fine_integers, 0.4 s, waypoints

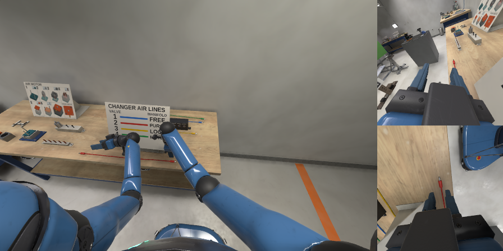R 516 149 113, 0 0 -100, -100 0 0, 27. L 492 574 181, -11 97 -22, 87 -2 -50, 55. Base. Camera 110 8 802, 68 6 -73, 9 -100 0
51592,14906,11277,22263,-22162,83,2701,49167,57449,18081,-15497,-10025,-6494,5500,0,0,0

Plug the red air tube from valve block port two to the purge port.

51467,14776,4998,22094,-22311,7,2701,49087,57441,18042,-15495,-10026,-6496,5500,-3,21,-3
